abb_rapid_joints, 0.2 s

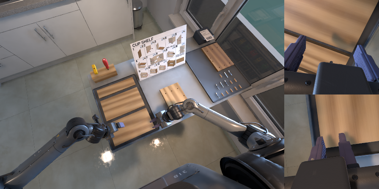R joints -12 39 -27 107 -57 -24 4, 252 -123 73, 2 60 -80, 100 1 3, 28. L joints 43 44 -80 116 -65 -35 -32, 314 110 138, 4 -25 -97, -4 97 -25, 94. Torso joints 596. Base. Camera 209 -21 901, 30 -13 -94, -40 -92 0
T_ROB_R: MoveAbsJ [-11.6,38.7,-26.8,107.2,-57.5,-23.7,4.0], vmax, fine, tool0;
T_ROB_R: g_MoveTo 28.1;
T_ROB_L: MoveAbsJ [43.0,43.7,-79.6,115.6,-64.5,-34.7,-32.0], vmax, fine, tool0;
T_ROB_L: g_MoveTo 94.0;
Set_torso [596.3];
Set_base [0.0,0.0,0.0];

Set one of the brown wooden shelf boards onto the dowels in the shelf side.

T_ROB_R: MoveAbsJ [-11.5,38.5,-26.9,106.6,-57.2,-23.6,3.5], vmax, fine, tool0;
T_ROB_L: MoveAbsJ [44.8,44.6,-82.0,114.9,-66.3,-32.6,-33.9], vmax, fine, tool0;
Set_torso [599.2];
Set_base [0.0,-0.2,0.0];
